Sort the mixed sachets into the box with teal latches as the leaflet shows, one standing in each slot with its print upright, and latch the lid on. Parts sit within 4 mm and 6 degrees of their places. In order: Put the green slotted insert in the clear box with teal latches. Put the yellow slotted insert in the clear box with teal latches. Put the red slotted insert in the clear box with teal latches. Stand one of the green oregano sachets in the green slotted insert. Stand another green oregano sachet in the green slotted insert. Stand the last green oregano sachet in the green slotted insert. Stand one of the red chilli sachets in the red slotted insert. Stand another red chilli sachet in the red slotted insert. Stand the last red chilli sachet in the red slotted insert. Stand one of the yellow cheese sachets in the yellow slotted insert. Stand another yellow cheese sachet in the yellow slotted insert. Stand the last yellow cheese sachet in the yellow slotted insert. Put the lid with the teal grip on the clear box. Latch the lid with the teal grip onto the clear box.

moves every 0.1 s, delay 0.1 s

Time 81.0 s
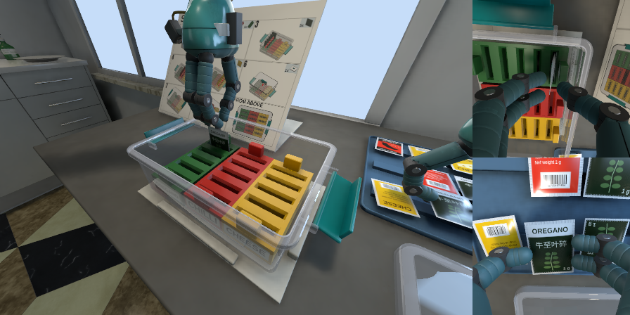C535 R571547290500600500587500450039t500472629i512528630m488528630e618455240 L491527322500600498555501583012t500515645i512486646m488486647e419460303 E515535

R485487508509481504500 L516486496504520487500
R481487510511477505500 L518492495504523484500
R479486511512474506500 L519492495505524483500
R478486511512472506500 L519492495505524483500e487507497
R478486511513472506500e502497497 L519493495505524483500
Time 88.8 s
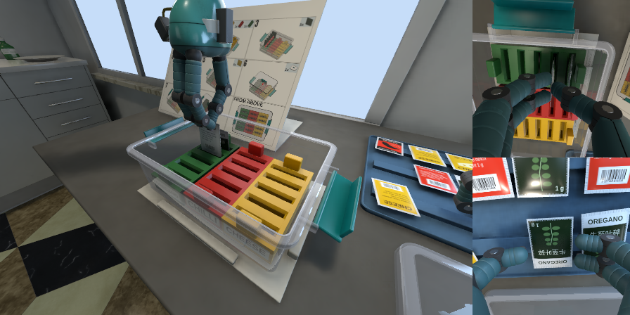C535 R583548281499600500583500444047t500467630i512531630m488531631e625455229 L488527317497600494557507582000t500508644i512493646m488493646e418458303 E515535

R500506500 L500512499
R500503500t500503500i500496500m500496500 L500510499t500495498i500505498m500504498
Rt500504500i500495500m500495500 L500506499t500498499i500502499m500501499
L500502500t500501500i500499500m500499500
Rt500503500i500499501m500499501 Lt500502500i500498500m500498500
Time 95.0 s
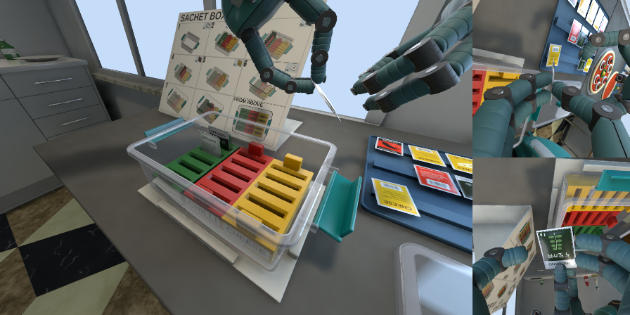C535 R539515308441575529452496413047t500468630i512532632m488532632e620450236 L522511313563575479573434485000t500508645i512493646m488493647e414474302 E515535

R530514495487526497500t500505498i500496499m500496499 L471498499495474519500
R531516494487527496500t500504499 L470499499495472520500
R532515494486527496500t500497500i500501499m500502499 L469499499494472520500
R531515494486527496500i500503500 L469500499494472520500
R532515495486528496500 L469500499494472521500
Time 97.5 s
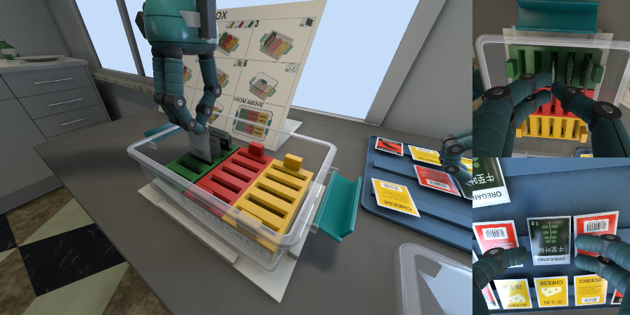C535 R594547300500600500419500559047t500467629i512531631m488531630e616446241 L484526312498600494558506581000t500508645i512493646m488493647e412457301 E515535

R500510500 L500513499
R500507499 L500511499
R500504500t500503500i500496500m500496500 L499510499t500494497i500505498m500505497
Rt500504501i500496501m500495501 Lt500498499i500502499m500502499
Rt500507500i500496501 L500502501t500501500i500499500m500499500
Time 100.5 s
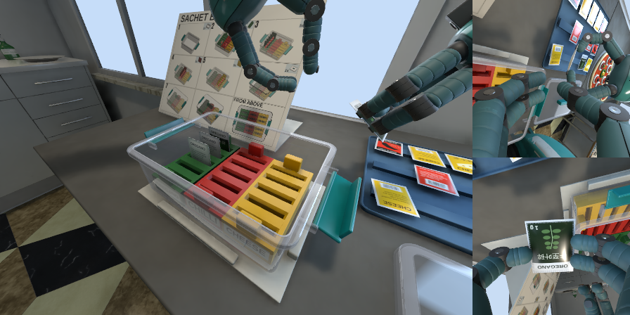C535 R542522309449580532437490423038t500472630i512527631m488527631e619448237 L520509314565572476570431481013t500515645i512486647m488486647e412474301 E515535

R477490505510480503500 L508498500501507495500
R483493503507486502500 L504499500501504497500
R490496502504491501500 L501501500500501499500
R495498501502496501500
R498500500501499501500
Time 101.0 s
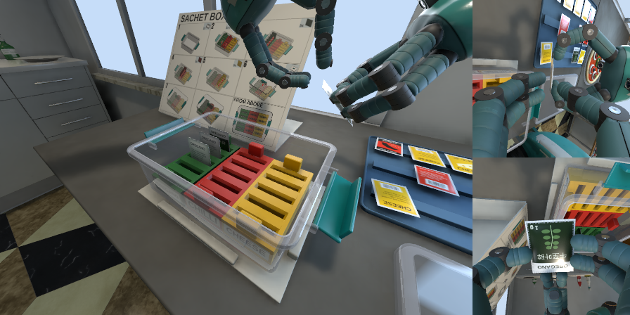C535 R533518310437573526461500408038t500472630i512527631m488527631e617455241 L523508314567568471563427473013t500515645i512486647m488486647e415478302 E515535

L500500500
hold
L500500500
L503504499
L507508497500501500500
L508509496
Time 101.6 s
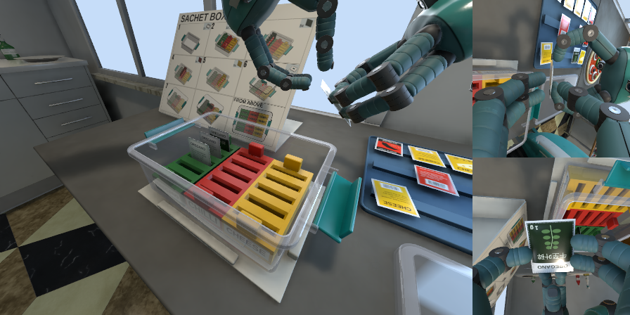C535 R532518310437573527461500408038t500472630i512527631m488527631e617455241 L524509314567568471563427474013t500515645i512486647m488486647e416478302 E515535

L506507497501501500500
L504504499
L503503499t500496500i500504500m500504500
Lt500495500i500505500m500505500
L501501500t500495500i500505500m500505500
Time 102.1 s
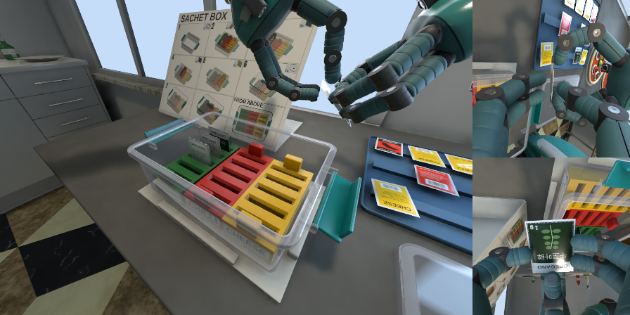C535 R532518310437573527461500408038t500472630i512527631m488527631e617455241 L526512313567568471562427472009t500513645i512488647m488487647e418480302 E515535

Lt500495500i500505500m500506500
Lt500495500i500505500m500506500
Lt500499500i500501500m500501500
Lt500497498i500503498m500502498
Lt500493496i500505497m500505497
R500499500i500497499m500497499 Lt500491496i500506497m500506497
Rt500501500i500499500m500499500 L500499500t500492496
Rt500497501i500503501m500503501 Li500506498m500506498
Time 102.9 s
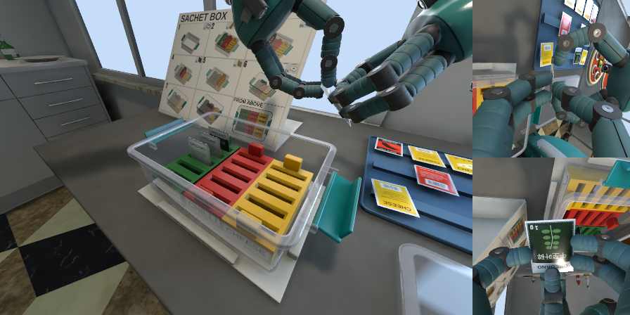C535 R532518310437573527461500408038t500472630i512527631m488527631e617455241 L527512313567568471562427472000t500508645i512493646m488493646e418480302 E515535

Rt500494501i500506501m500506501
Rt500493501i500506501m500507501
Rt500496501m500505501
Rm500502501
R500499500
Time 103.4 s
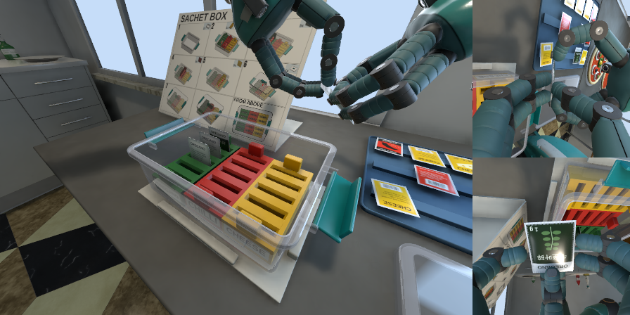C535 R532518310437573527461500408050t500466631i512533632m488533632e617455241 L527512313567568471562427472000t500508645i512493646m488493646e418480302 E515535

L500499500
hold
R501498500 L500499500
R505493498 L497499499499498501500
R511490495499501499500t500501499 L493499499499494503500
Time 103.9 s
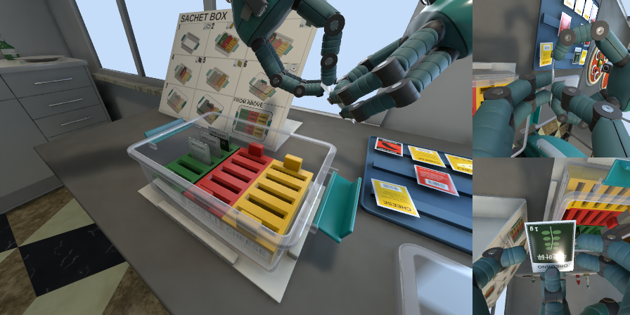C535 R533517310437573527461500408051t500466631i512533632m488534633e618455241 L527511313567568471563427472000t500508645i512493646m488493646e418480302 E515535

R517493491497506499500t500503499i500498500m500498500e507486486 L488499498498490507500e487484500
R521500487494512498500t500501498i500498499m500498498 L482499497497486511500
R525507484491518497500t500502500m500498500 L475499495496481514500
R528511482489522496500t500503499i500497499m500497499 L470499494495477517500
R530515480487524496500t500505499i500496499m500496499 L467499495495474520500
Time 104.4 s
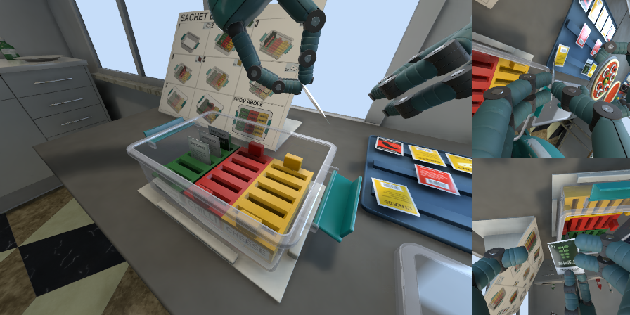C535 R544516304446578531442493419046t500468630i512531631m488532632e621447233 L517511311560579484579439495000t500508645i512493646m488493646e411471301 E515535

R532516480487526496500t500499501i500500499m500501500 L466499495495472521500
R533516480486527495500t500497500i500502500m500502499 L466499495494471521500
R533516480486526495500 L466500495494471520500
R532516481487526496500 L466500496494472520500
R533516481487527496500 L466499496494472521500
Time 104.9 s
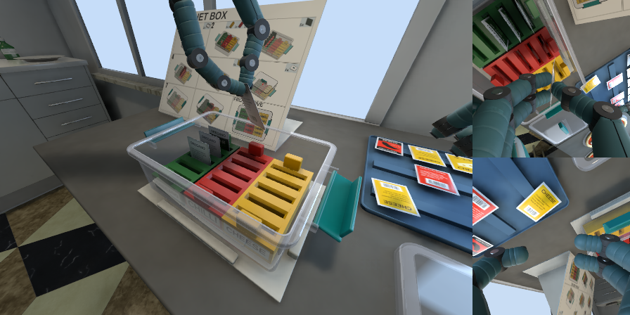C535 R562525294468589532411483457047t500468630i512531630m488532631e624441224 L498511309531595499586472544000t500508645i512493646m488493646e406456299 E515535

R533515480486526495500e501497493 L469499496494474520500
R533515480486526495500e501496494 L472500497495476518500
R533515481487526495500e501499495 L476503498496480515500
R532516481487526496500e501502497 L482507498497485512500
R531515482487525496500 L490515499498491507500
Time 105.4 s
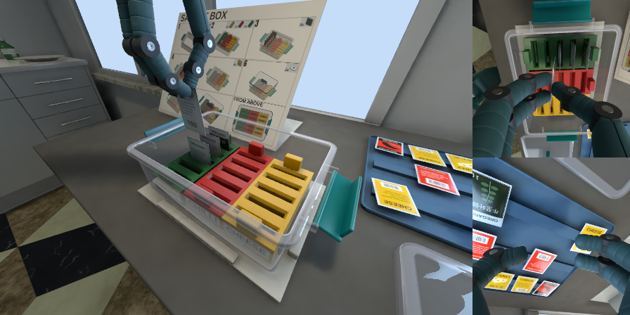C535 R580533283489597519401487508047t500467629i512531631m488532631e625440219 L482512307501600497563502578000t500508645i512493646m488493646e407449298 E515535

R530515483487524496500 L496524499499496503500
R526512486489521496500 L498524500
R520510488492516497500 L500519500
R513507492495511498500 L500511499
R509505495496507498500
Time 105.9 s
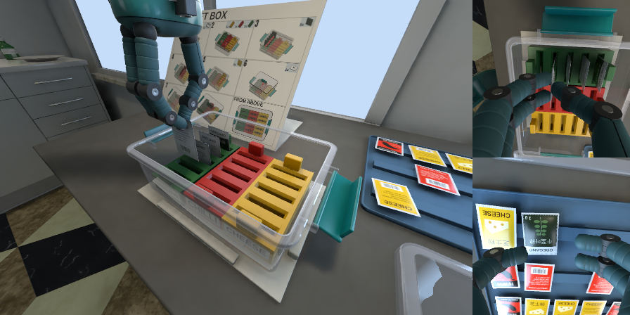C535 R594540275499600502411498546047t500467629i512531631m488532631e626442218 L480522307496600495558506581000t500508645i512493646m488493646e408453300 E515535

R504502498498503499500
R501501499499501500500
hold
hold
R500507500 L501505500498500501500
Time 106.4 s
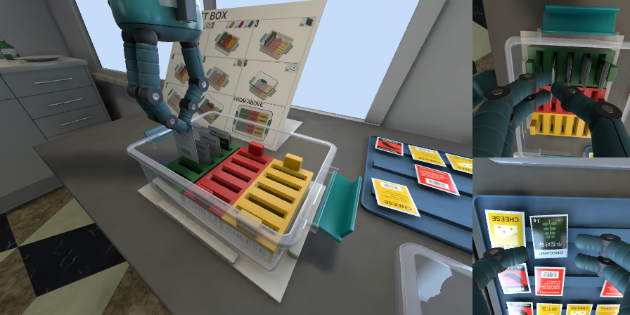C535 R595541274500600500413500550047t500467629i512531631m488532631e626443219 L480522307497600495558506581000t500508645i512493646m488493646e408454300 E515535

R501514500500501500500 L502510500497499501500
R501517500 L501512500498499501500
R501515501 L500511500
R500513500 L500512500e502503501
R500510499 L500513499t500493497i500507497m500506497e502503501
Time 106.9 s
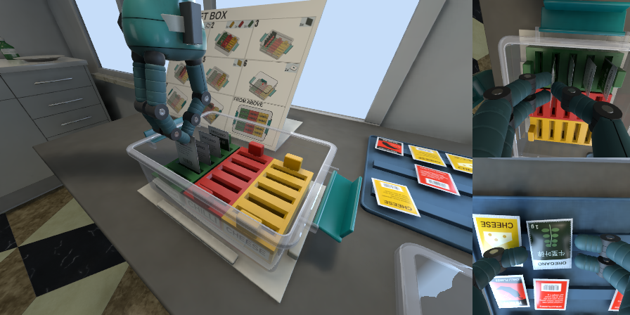C535 R596548274500600500414500551047t500467629i512531631m488532631e626445221 L480527306495600492557509582000t500508645i512493646m488493646e410456301 E515535

R500506499 L500512499
R501503500t500503500i500496500m500496500 L499510500t500495498i500505498m500505498
Rt500507500i500495500m500495500 L499506500t500498499i500502499m500501499
Ri500495500 Lt500501500i500499500m500499500
Rt500503500i500499500m500495500 Lt500502500i500498500m500498500
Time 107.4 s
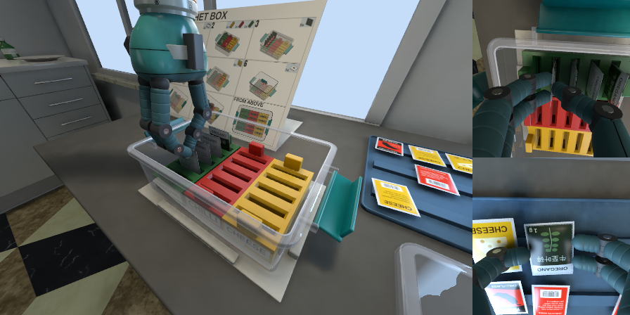C535 R596550274500600500414500551041t500471629i512529630m488529630e626447222 L480532306495600492557509582000t500509645i512493646m488493646e410458301 E515535

Rt500501500i500498500m500499500 Lt500503500i500497500m500497500
Rt500502499i500497499m500497499 Li500497500
Lt500501500i500497500m500497500
Lt500501500
R500501499m500498500 L500498500t500503500i500496500m500496500
R500494499e499494499 L500491500i500497500
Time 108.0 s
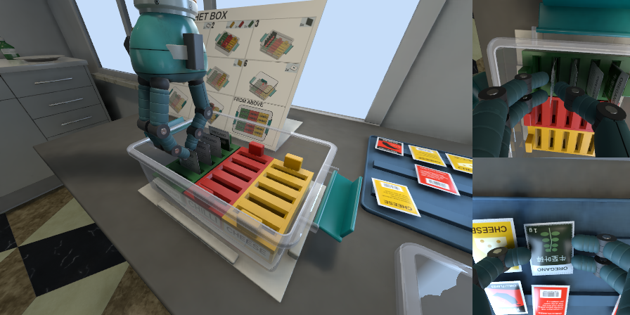C535 R596550274500600500414500551040t500471629i512528630m488528630e626447222 L480532306495600492557509582006t500512645i512489647m488489646e410458301 E515535

R500486500 L501483500500501500500t500503500
R496482503502497500500t500503500m500498500 L504474500500504498500
R491482505504493501500 L508469501501507495500
R483484510506487502500 L515476503503513490500
R476487514509482503500 L522486504504520485500
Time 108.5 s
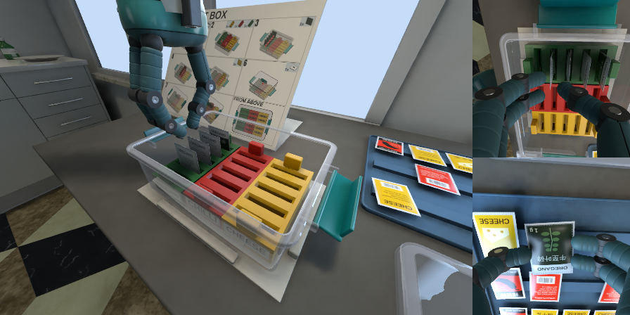C535 R594543275499600503411498546039t500472629i512528630m488528630e626443220 L482522306498600493562506578013t500515645i512486647m488486646e409453300 E515535

R469487518511477504500 L526491505504523482500
R465486520513474505500 L527492505505524482500
R463485521514472505500e496496507 L527492505505523482500
R463485521514472504500 L527492505505523482500
R462485521514472505500 L526492506505524482500
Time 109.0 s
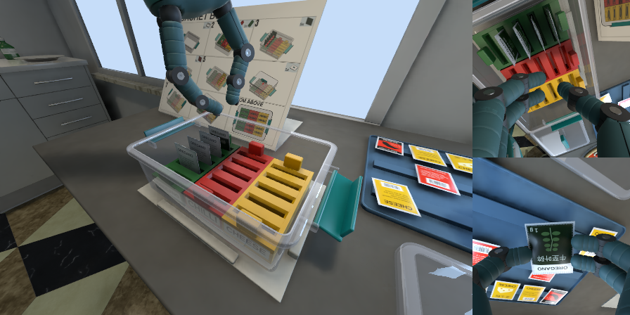C535 R579536283489598519401487509039t500472630i512528630m488528630e625442222 L494516309524597497584481551013t500516645i512486647m488486646e406456299 E515535

R463486521514472505500 L526493506505524482500
R464485522514473505500 L527493506505524481500
R463485522514473505500 L527493506505523481500
R463486522514472505500 L526493506505523482500
R465487522514472505500e493508518 L525493506505522483500
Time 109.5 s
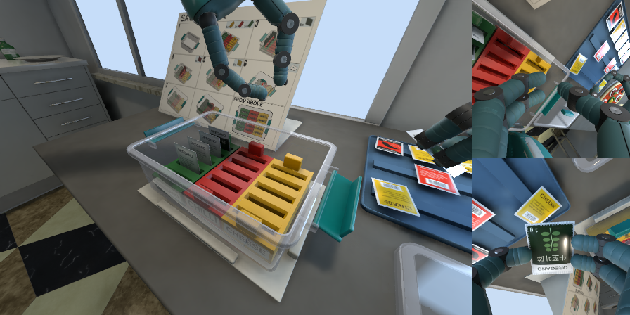C535 R556527296465588532414484451039t500472630i512528630m488528630e622443228 L511511312554583487584446505013t500516645i512486647m488486646e407466300 E515535

R465487522514473505500 L523495505504520485500
R466486521513474504500 L518496504504516487500
R471488518512477504500 L512498503503511491500
R476490515510481503500 L508497502502507494500
R483494510507487502500
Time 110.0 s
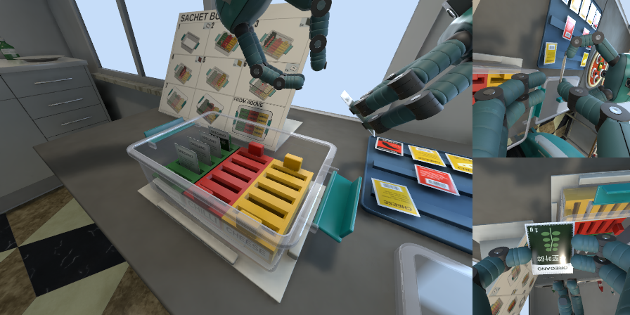C535 R538520307443577529449495414039t500472630i512528630m488528630e619450238 L522508314567570473565428476013t500516645i512486647m488486646e414476302 E515535

R489496507505492502500 L501500500
R495498503
hold
L500500500
hold
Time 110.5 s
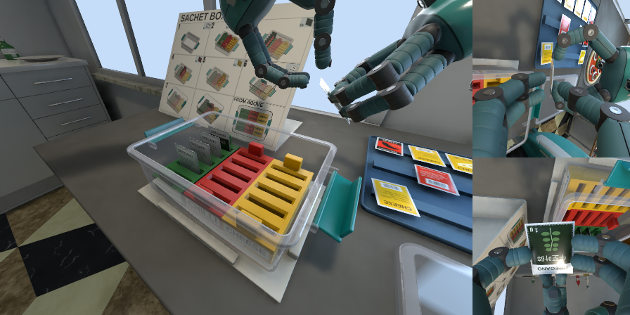C535 R532518311437573527461500408039t500472630i512528630m488528630e617454242 L523508314568568472563427474013t500516645i512486647m488486646e415477302 E515535

L501500500
R500500500 L504503499
L507506497500501500500
L507508497
L506507498
L504504498
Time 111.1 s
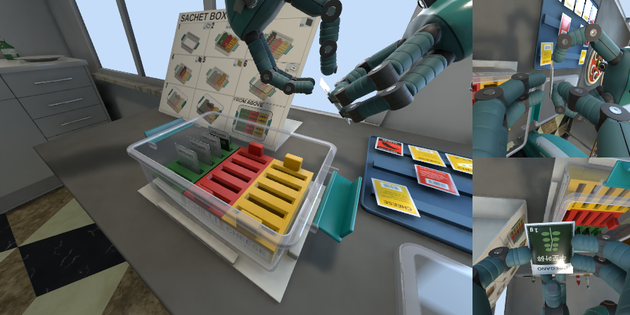C535 R532518310437573527461500408039t500472630i512528630m488528630e617454242 L525510314567568471563427473013t500516645i512486647m488486646e417478302 E515535

L502502499t500497500i500504500m500504500
L501501499t500496500i500505500
Lt500496500i500505500m500505500
Lt500496500i500505500m500505500
L500501500t500496500i500505500m500505500
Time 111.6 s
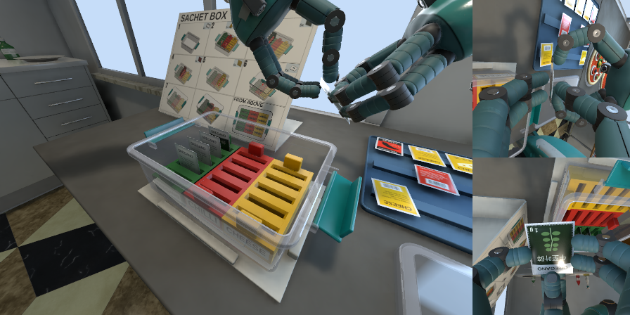C535 R532518311437573527461500408039t500472630i512528630m488528630e617454242 L526511313567568471563427473006t500512645i512490647m488489646e418479302 E515535

Lt500496500i500505500m500505500
Lt500501500i500501500m500501500
Lt500497498i500503498m500502498
Rt500503499i500497500 L500499500t500493497i500505497m500504498
R500499500t500501499i500499500m500499500 Lt500491496i500506497m500506497
Rt500497501i500503501m500503501 L500498500m500505498
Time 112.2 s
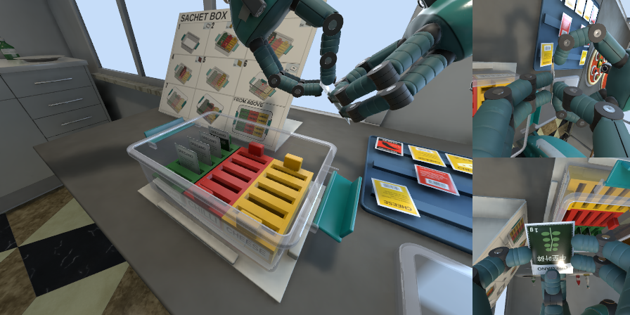C535 R532518311437573527461500408039t500472630i512528630m488528630e617454241 L526511313567568471563427473000t500510645i512494646m488493646e418479302 E515535

Rt500494502i500505502m500505502 Li500507497
Rt500494502i500506502m500506502 Lm500506498
R500500500
hold
hold
R500499500
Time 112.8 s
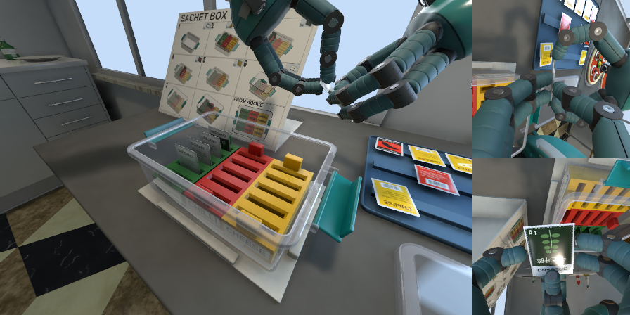C535 R532517311437573527461500408051t500466632i512533633m488533633e617454241 L526511313567568471563427473000t500509645i512494646m488494646e418479302 E515535

L500499500
R501498500
R505493498 L498499500502503501500
R511490496499501499500t500501499 L494499499504506501500
R516493495497506499500t500503498i500498499m500498499 L489499497506511502500
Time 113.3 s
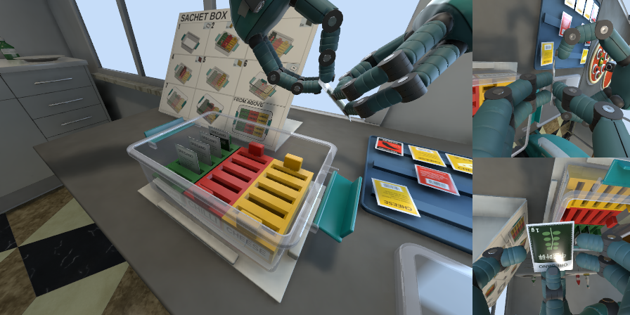C535 R534515310437573527460500408051t500466632i512533633m488533633e618453240 L525510313566569471562428470000t500509645i512494646m488494646e418478302 E515535

R518500496494513498500t500502498i500498498m500498498 L483500496509516503500e498491501
R521507498490519497500t500501500i500498500m500498500 L478499496513522504500e498488501
R523512498488523497500t500503500i500497500m500497500 L473500494515526504500e497488501
R525515499488525496500t500505499i500496500m500496500 L471500493517529505500
R526516499487526496500i500497499 L469500493518531505500
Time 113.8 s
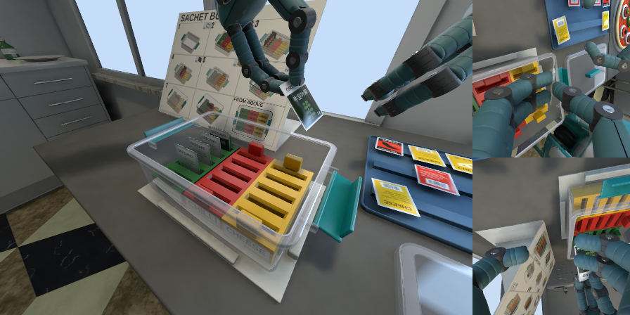C535 R545518309450580533434489425044t500469630i512531632m488531632e619446236 L514511310549580465548442435000t500509645i512494646m488494646e417474303 E515535

R526515499487526496500t500497500i500502499m500502499 L470498493518531505500
R526515499486527495500 L470499492517531505500
R525515499486527495500e492489507 L470499491517531506500
R525516499487527496500e491491509 L469500491518531506500
R525516500487526496500 L469499492518531505500
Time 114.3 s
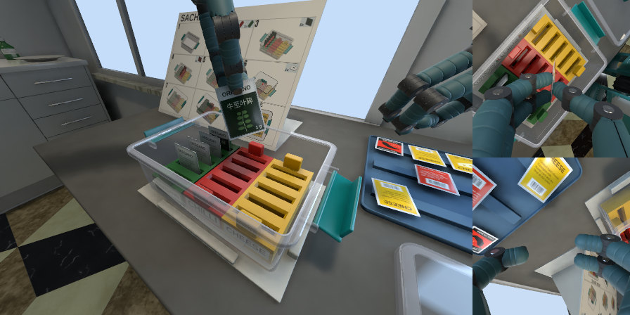C535 R559527308473591530407483469047t500468630i512531631m488531631e617441237 L497510306522594474504473404000t500509645i512494646m488494646e413467302 E515535

R525516500487526496500 L469499492518530505500
R525514500487527496500 L470499492517529505500
R526515499487527495500 L471501492516528505500
R525515499487525495500 L476503493513523504500
R524515499488524496500 L482507495509517503500
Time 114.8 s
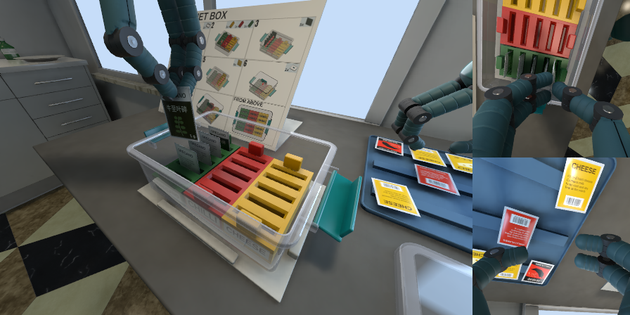C535 R574535308492598516403489521047t500468630i512532631m488532631e613440242 L480511302506600499454501411000t500509645i512494646m488494646e404462299 E515535

R521512500489521497500 L490515497505510502500
R517510501491517497500 L496523499502504501500
R512507500494512498500 L499524500
R508505500497508499500 L499520500500500500500
R503502500499504499500 L499511500e499502499
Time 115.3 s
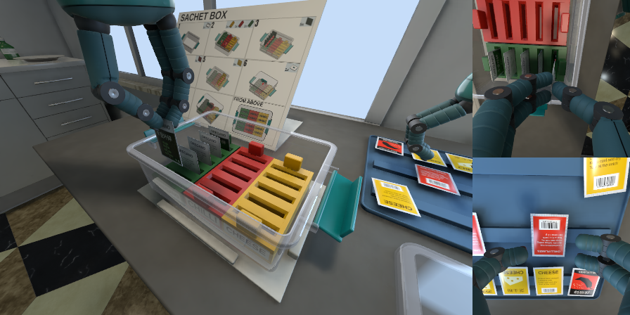C535 R583540307499600501414499550047t500468630i512532631m488532631e610443248 L476519301504600505443506418000t500509645i512494646m488494646e400465297 E515535

L500505500
hold
hold
R501506501500501500500 L501504500501500501500
R501513501500503500500 L502508500502499501500
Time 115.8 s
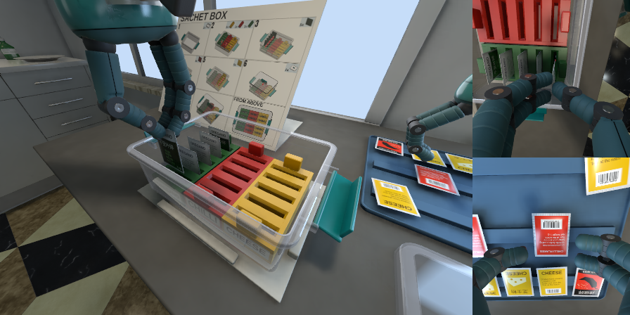C535 R584541307500600500416500553047t500468630i512532631m488532631e609444248 L476522301504600505443506418000t500509645i512494646m488494646e399466297 E515535

R501517500500504500500 L501511500502499501500
R501516500500503500500 L500511499
R500513500 L501511500500500501500
R499511500500501500500 L501511501
R500508500 L501510501499500501500
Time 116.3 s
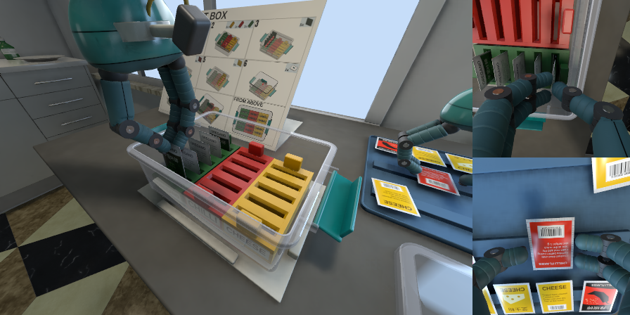C535 R584549307500600500418500558047t500468630i512532631m488532631e608448251 L477528302501600507443506418000t500509645i512494646m488494646e401469297 E515535

Rt500503500i500496500m500496500 L501509500t500494498i500504499m500505498
Rt500504500i500495500m500495500 L501505500499500500500t500498499i500501499m500502499
Rt500504500 Lt500501500i500499500m500499500
Rt500501500i500499500m500499500 Lt500502500i500498500m500498500
Rt500503499i500499500m500499500 Lt500503500i500497500m500497500
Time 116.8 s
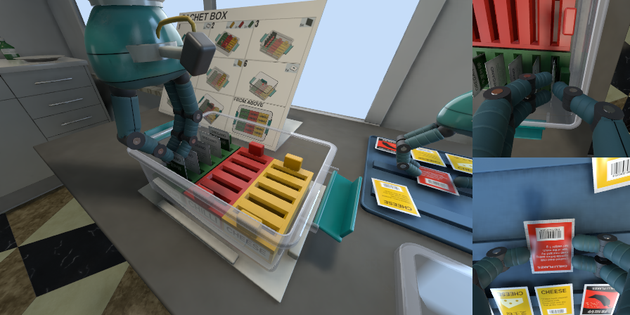C535 R584550308500600500419500558042t500470630i512528630m488529630e608449251 L477531302501600505443505418000t500510645i512493647m488493647e402471298 E515535

Rt500504499i500498500m500498500
Lt500501500i500497500m500497500
hold
R500501499 L500499501t500503500i500496500m500496500
R500494499 L500491501
R500486500500499500500 L501482500500499500500
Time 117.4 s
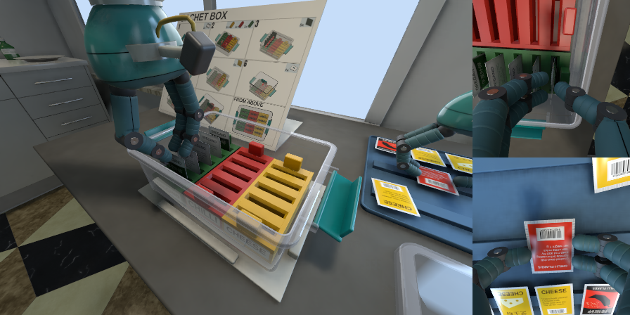C535 R584550308500600500419500558041t500471629i512529630m488529630e608449251 L477531302501600505443505418008t500513645i512489647m488489646e402471298 E515535

R497481501502496501500t500503499i500497499m500497499 L505475501499495498500
R492482500504492501500 L510473503496489497500i500499500m500499500
R484484500507486502500e502487492 L517480506490482497500
R479486501509480503500 L523489507486477496500
R475487501511475504500 L525493508485475495500
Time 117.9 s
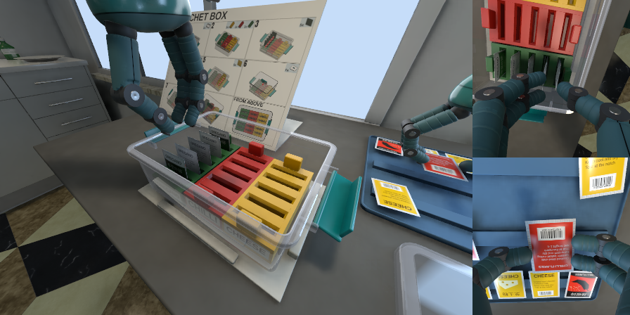C535 R580542308498600506412496548039t500472629i512528630m488528630e610443248 L481520303504600499457501410013t500515645i512486647m488486646e405466299 E515535

R472487501513473504500 L525494508484474495500
R471485501514472504500 L525493508484473495500
R470486501514472504500 L524494508485473495500
R471487501514472504500 L524494508485474495500
R471486501514471504500 L525494508485474495500
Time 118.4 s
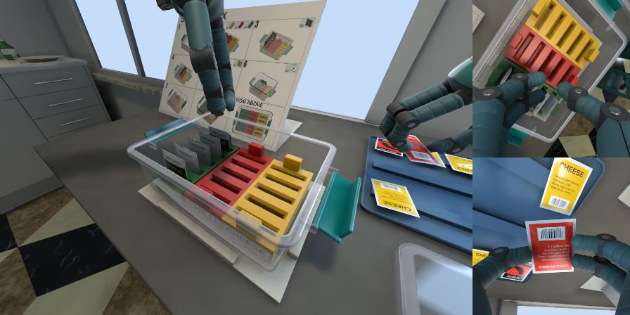C535 R565534309484595525401484498038t500472629i512528630m488528630e613441242 L495516307520595476503475403013t500515645i512486647m488486647e412470302 E515535

R471486502514472504500e505502495 L524493508485473495500
R471486502514472504500 L524494507485473495500
R470485502513471504500 L524494507485473495500e502506500
R472485503513472504500 L524493506485474495500e501505499
R472486503514472505500 L524494506485474495500e500507499
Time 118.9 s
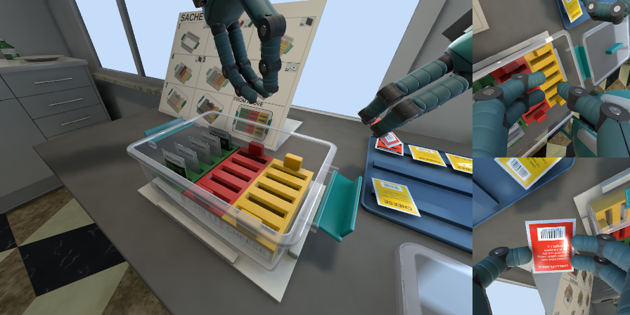C535 R549526310461586533419485444038t500472629i512528630m488528630e616443240 L509512311543584466543448426013t500515645i512486647m488486647e415474302 E515535

R473488502513472504500 L523495506485474495500e499508499
R476488502512476503500 L521494506487477495500
R480490502510480503500 L517495505489481496500
R486494501507486503500 L511498503492487497500
R491496501505491502500 L507498502496492498500
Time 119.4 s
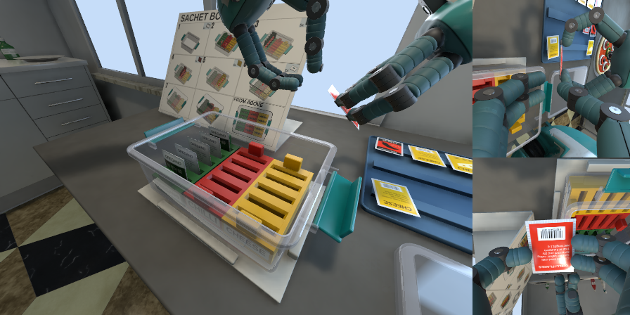C535 R535519311441575529453497412038t500472629i512528630m488528630e617452241 L521508314564571469562429466013t500515645i512486647m488486647e416477302 E515535

L504499501498496499500
hold
R500500500
R500500500500499500500
hold
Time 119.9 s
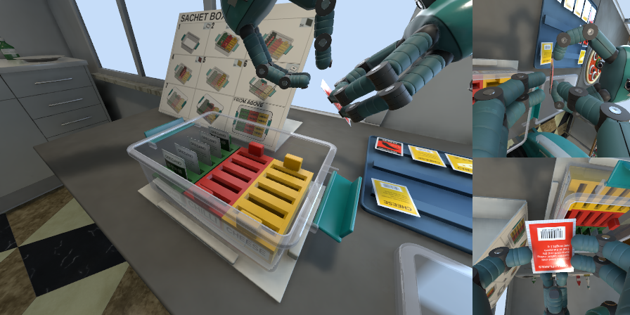C535 R532518311437573527460500408038t500472629i512528630m488528630e617454242 L523508314567568471563427474013t500515645i512486647m488486647e415478302 E515535

R500500500500500500500
R500500500
hold
hold
L504504498
L507507496501501501500
